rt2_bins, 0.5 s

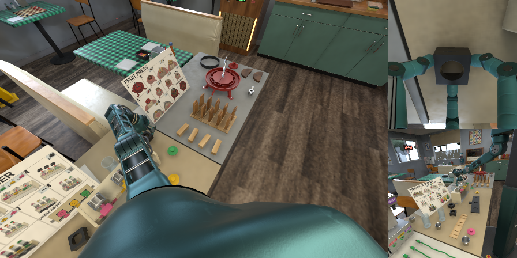R 627 28 32, 0 0 -100, -4 100 0, 54, tips 0 -38 152, 33 19 152, -26 15 150. Base. Head -25 55. Camera 96 -31 749, 52 -24 -82, -42 -91 0

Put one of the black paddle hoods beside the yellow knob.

0 127 128 159 128 128 128 187 128 128 128 128 128 128 128 128 128 128 128 128 128 128
